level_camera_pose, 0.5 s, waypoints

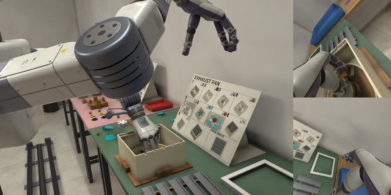R 154 86 676, 0 100 0, 98 0 17, 96, tips 15 -12 123, 21 106 124, 4 106 125, -13 107 122, -28 104 102. L -33 482 852, 13 99 2, -43 4 90, 16, tips 14 -31 124, 24 -63 126, 5 -62 125, -10 -43 56, -22 -42 51. Base. Camera 1346, -2 29 96, 100 8 0
R538522419500600500598500517096t500500500i500500500m500500500r500500500l500500500 L492620463513599502457504590016t500500500i500500500m500500500r500500500l500500500 B500500500

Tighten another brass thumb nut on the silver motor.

L492620463505600505404503527022t501503500i499497500m501497500r500504508l501503507
